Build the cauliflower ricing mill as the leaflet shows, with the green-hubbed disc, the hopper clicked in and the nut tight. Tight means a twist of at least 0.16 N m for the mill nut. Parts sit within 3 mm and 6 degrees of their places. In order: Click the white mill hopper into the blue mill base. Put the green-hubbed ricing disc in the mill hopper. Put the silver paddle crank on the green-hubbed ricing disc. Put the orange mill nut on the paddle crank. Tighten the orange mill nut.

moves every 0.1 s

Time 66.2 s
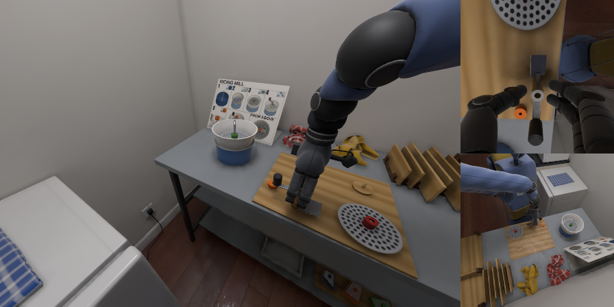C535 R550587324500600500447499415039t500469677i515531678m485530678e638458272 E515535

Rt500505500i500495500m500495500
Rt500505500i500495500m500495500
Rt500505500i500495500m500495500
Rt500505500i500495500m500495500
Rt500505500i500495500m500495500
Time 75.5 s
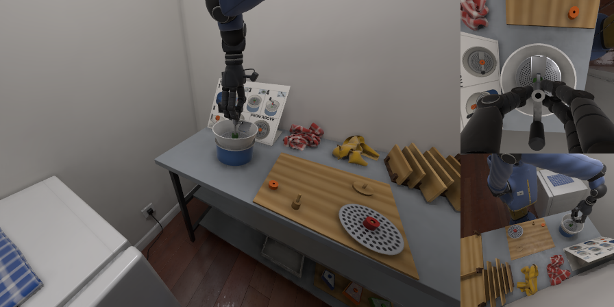C535 R505556395504600500447502415008t500482676i515514677m485512677e569449304 E515535

R499503499
R499503499
R499504500
R499506500
R500507500
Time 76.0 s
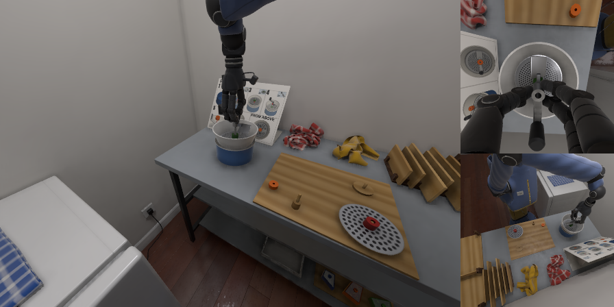C535 R505558395504600500447502415008t500482676i515514677m485512677e570450306 E515535

R499506499
R499505499m500488495
R499503499
hold
hold
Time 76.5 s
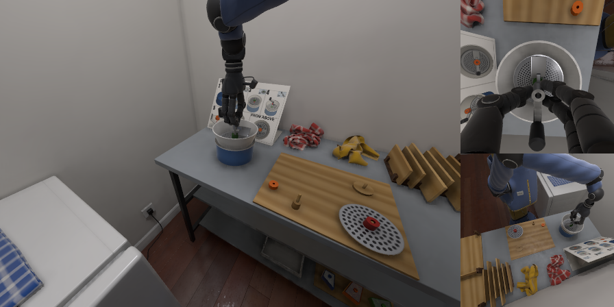C535 R505561395504600500447502415008t500482676i515514677m485512677e570451307 E515535

hold
R499501499
R499504498
R499506498
R499506499
R498506499
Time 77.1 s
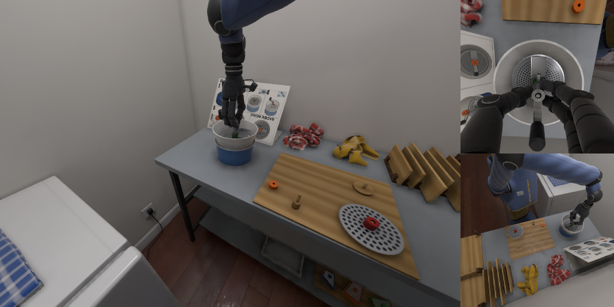C535 R505563395504600500447502415008t500482676i515514677m485512677e571452308 E515535

R498506499
R499505499
R499505499
R499504499
R499503499
